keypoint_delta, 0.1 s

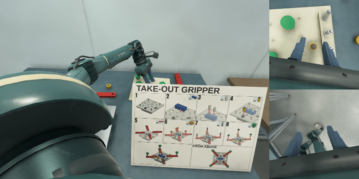R 485 357 -226, 0 100 0, -5 0 -100, 60. L 91 443 591, 44 87 -22, -45 0 -89, 40. Base. Head 50 40. Camera 524, 0 64 77, 100 0 0

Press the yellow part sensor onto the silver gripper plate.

L499505500504501507496501493
